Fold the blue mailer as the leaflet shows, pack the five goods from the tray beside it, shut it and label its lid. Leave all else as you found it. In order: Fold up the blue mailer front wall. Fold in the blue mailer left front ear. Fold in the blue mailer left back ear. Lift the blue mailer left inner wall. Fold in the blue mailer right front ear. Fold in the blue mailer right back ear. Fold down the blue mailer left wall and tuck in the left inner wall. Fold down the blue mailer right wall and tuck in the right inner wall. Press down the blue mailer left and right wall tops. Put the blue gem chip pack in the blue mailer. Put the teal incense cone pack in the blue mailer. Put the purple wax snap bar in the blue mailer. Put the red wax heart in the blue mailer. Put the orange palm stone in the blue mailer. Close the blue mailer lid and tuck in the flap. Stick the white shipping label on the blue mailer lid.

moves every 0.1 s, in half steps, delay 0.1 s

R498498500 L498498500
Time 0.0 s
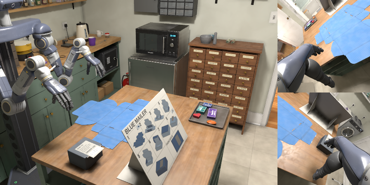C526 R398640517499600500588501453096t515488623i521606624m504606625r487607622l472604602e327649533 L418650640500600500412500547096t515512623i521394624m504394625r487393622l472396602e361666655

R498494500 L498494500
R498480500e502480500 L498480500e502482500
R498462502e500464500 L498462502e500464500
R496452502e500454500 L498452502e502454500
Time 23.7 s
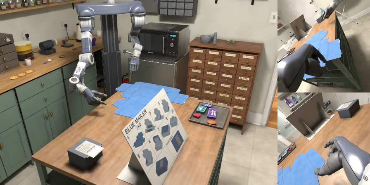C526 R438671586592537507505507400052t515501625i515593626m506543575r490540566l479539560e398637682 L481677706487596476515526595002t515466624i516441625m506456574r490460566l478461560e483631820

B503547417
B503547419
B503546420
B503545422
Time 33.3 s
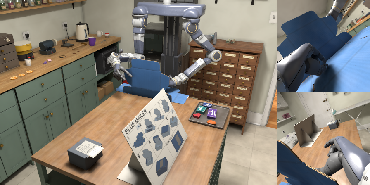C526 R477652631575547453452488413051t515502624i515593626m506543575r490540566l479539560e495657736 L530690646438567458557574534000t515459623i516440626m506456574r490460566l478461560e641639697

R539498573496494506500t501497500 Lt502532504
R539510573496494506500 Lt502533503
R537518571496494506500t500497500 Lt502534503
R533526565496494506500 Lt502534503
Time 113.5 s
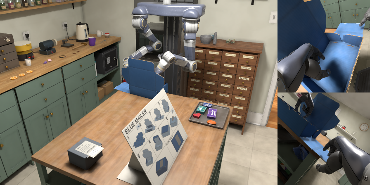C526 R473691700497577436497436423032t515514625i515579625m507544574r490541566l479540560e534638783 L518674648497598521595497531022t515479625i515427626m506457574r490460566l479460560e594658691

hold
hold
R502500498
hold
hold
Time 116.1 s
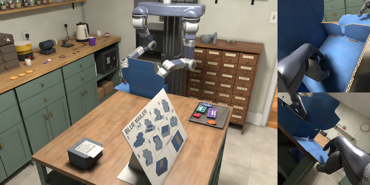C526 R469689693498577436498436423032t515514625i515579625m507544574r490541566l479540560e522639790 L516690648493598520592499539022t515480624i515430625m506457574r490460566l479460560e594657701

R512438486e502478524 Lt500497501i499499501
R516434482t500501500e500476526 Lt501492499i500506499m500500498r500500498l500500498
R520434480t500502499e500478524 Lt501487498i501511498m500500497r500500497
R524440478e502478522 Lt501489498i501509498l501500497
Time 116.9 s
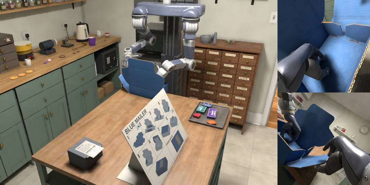C526 R477664687497577436498436423032t515514624i515579625m507544574r490541566l479540560e522630799 L515690648493598520592499540012t516472623i516433624m506457570r490460562l479460556e594657701

R555470465t501503500 Li499499501m500499498r500499498l500500498
R559474463 L508526504t499505501i499498501m500499500r500499500l500499500
R555480467 Lm500500502l500500501
R510496492 Li499497501m500500503r500500502l500500502
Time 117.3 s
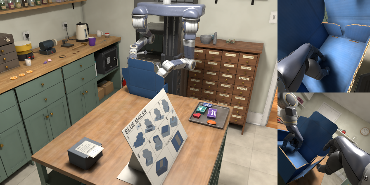C526 R489657680497577436498436423031t514515624i515579625m507544574r490541566l479540560e520629802 L516690648492598519592499540012t516471623i516432624m506456567r490459560l479460554e594657701

R460514523 Lt499506501m500501503r500500502l501501502
R429520543 Lm500500503r500500503
R419514547t501500501 Li499497501l500501502
R417504539500496500500
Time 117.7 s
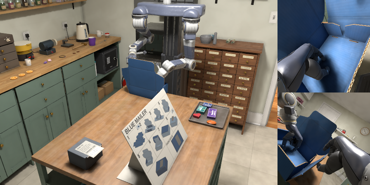C526 R481659685498577436498436423030t515516624i515579625m507544574r490541566l479540560e519628802 L516690648492598519592499540012t516471623i516432624m506457571r490459563l479460557e594657701

R422498529500488500500t501499500e462530485 Lm500500501l500500501
R438496515500480500500t500499500e440536483 Lm500500501r500500501
R454500503500474500500
R462504497502470500500 Lm500500501
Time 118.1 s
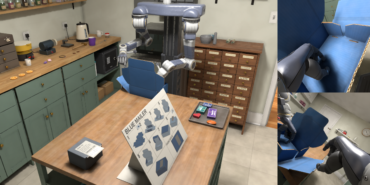C526 R467658691503577436505436423030t516516625i515579625m507544574r490541566l479540560e512634799 L516690648492598520592499540012t516471623i516432624m506457572r490459564l479461558e594657701

R462504495502468502500
R462502493500466502500
R464504493500466500500e411520467
R468510495500468498500 Ll500500501
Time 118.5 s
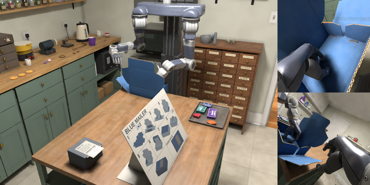C526 R459659690518577439523436427031t515515625i515579625m507544574r490541566l479540560e495642791 L516690648492598520592499540012t516472623i516432624m506457572r490459564l479461558e594657701

R470520495496472498500
R478548496486478494500
R488574494478484490500
R496556494484492492500
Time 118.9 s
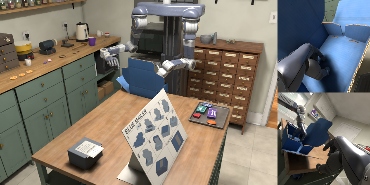C526 R453665690534573441536432437031t515515625i515579625m507544574r490541566l479540560e480644784 L516690648492598520592499540012t516472623i516432624m506457572r490459565l478461559e594657701

R500522496
hold
hold
hold
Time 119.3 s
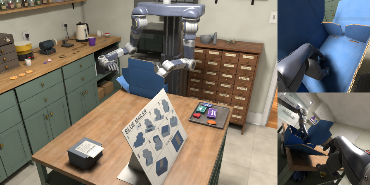C526 R453672689539567437536426443031t515515625i515579625m507544574r490541566l479540560e479646780 L516690648492598520592499540013t516472623i516432624m506457572r490459565l478461559e594657701

hold
hold
R502500496
hold
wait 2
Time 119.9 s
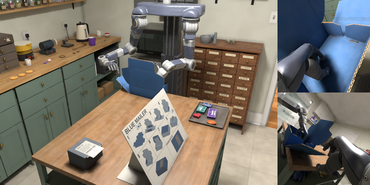C526 R453672689539567437536426443031t515515625i515579625m507544574r490541566l479540560e479646780 L516690648492598520592499540013t516472623i516432624m506457572r490459565l478461559e594657701

Re502504494
Re516516478
Re527524464
Re529526458
Re525524458
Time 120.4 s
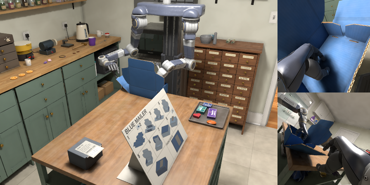C526 R453672689539567437536426443031t515515625i515579625m507544574r490541566l479540560e484651774 L516690648492598520592499540013t516472623i516432624m506457572r490459565l478461559e594657701

Re521520458
R502508498e517516462
R500532498500500498500e506508476
R500554500498500498500
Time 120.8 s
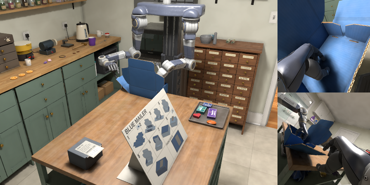C526 R453673689539567437536426443031t515515625i515579625m507544574r490541566l479540560e488654766 L516690648492598520592499540013t516472623i516432624m506457572r490459565l478461559e594657701

R500560500496500498500
R502550496496498500500
R514520488498496500500
R524490480502494500500
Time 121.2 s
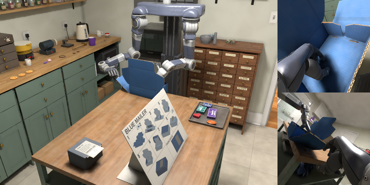C526 R453684689540565435535424445031t515515625i515579625m507544574r490541566l479540560e485653766 L516690648492598520592499540013t516472623i516432624m506457572r490459565l478461559e594657701

R530466477504492502500
R534454477506492504500
R538452475506494504500
R542454473506494504500
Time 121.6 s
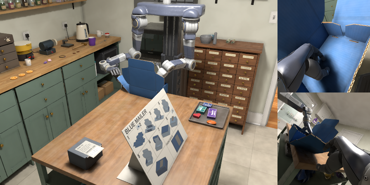C526 R459677684543567440539426445031t515515625i515579625m507544574r490541566l479540560e490655764 L516690648492598520592499540013t516472623i516432624m506457572r490459565l478461559e594657701

R545456469506496504500e534510473
R547458467506496504500
R547460469504496504500
R546468471506496504500
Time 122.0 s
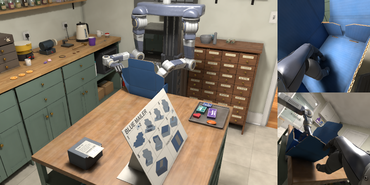C526 R469668678542571444543430443031t515515625i515578625m507544574r490541566l479540560e497657758 L516690648492598520592499540013t516472623i516432624m506457572r490459565l478461559e594657701

R546478471506494504500i499501500
R546484471506494506500i499502500
R546488471506494506500
R544494471508492506500
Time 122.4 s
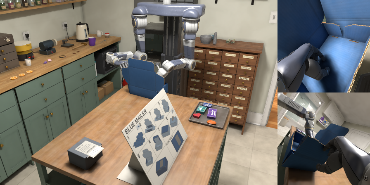C526 R479663672541576449548434442031t515515625i514578625m507544574r490541566l479540560e500657756 L516690648492598520592499540013t516472623i516432624m506457572r490459565l478461559e594657701

R545504469512488510500
R541512467516486516500
R534518471520484518500i501502500
R528520474522482522500
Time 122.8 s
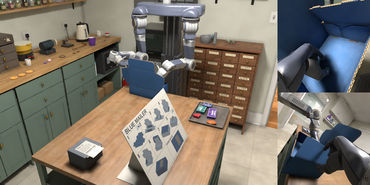C526 R487665666538583460559445441031t515515625i514579625m507544574r490541566l479540560e507657742 L516690648492598520592499540013t516472623i516432624m506457572r490459565l478461559e594657701

R522524478522482524500
R516528482520482524500
R510536490520484524500
R504542496520488524500i501499501
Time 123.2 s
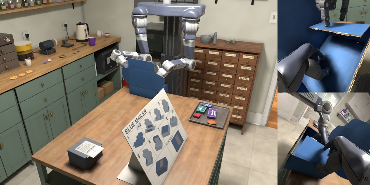C526 R491670663529593476573463443032t515515625i515581625m507544574r490541566l479540560e509656732 L516690648492598520592499540013t516472623i516432624m506457572r490459565l478461559e594657701

R500540504518490526500i501500501
R498532510518492528500t500506499i501493500m500500499l500500499
R494524514519494530500t500515498i501484498m500500497r500500497l500500498
R490520516518494526500t502526494i503471494l500500497
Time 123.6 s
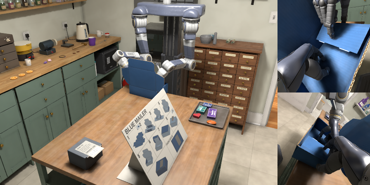C526 R490678664511599491583486445033t515516625i515584626m507544574r490541566l479540560e509655731 L516690648492598520592499540013t516472623i516432624m506457572r490459565l478461559e594657701

R492510510510496514500t500494500i500498500m499500500r500499500l501500500
Rm500500502r500500502l500500501
R498500502t499480502i499510501
Rt499492501i499505500l500500501
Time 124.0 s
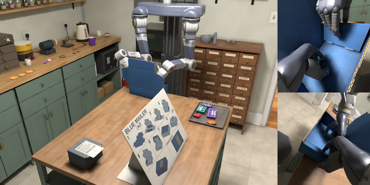C526 R488680666499600500585500447027t516518624i515578625m506544573r490540565l479540559e509656731 L516690648492598520592499540013t516472623i516432624m506457572r490459565l478461559e594657701

Rt500498500r500500501
hold
Rt500501500
Ri501499500
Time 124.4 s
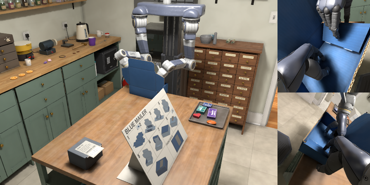C526 R488680666500600499585500447034t515514624i514582625m507544574r490540566l479539559e509656731 L516690648492598520592499540013t516472623i516432624m506457572r490459565l478461559e594657701

Rt500505500i501501500
Ri501500500
hold
Rt500503500
Rt500503500
